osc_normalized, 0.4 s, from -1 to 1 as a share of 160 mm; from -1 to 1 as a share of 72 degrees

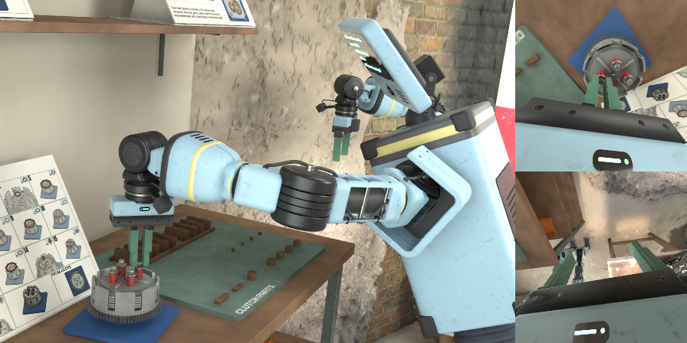R 417 -359 191, 0 0 -100, 11 -99 0, 100. L 469 589 126, 0 0 -100, 68 74 0, 11. Base. Camera -226 1566 602, 42 -88 -24, -89 -45 9

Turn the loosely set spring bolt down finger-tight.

[0.000, 0.000, 0.000, 0.000, 0.000, 0.000, -0.82, 0.002, 0.000, -0.006, 0.000, 0.000, -0.042, 1.00, 0.000, 0.000, 0.000]
